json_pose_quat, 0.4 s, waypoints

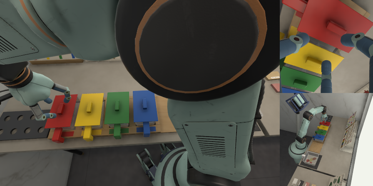R 353 337 143, 5 -1 -100, 90 -43 5, 53, tips 0 -38 147, 29 17 146, -29 17 146. Base. Head -29 57. Camera 39 177 528, 47 -26 -84, -48 -88 0
{"arm": {"position": [0.353, 0.337, 0.143], "rotation": [0.016, 0.846, 0.532, 0.019], "gripper": 0.053, "thumb": [0.000, -0.038, 0.147], "index": [0.029, 0.017, 0.146], "middle": [-0.029, 0.017, 0.146]}, "base": [0.000, 0.000, 0.000], "head": [-0.501, 1.001]}

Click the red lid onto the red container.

{"arm": {"position": [0.313, 0.300, 0.198], "rotation": [0.002, 0.846, 0.532, 0.004], "gripper": 0.084, "thumb": [0.000, -0.053, 0.147], "index": [0.046, 0.026, 0.147], "middle": [-0.046, 0.026, 0.147]}}
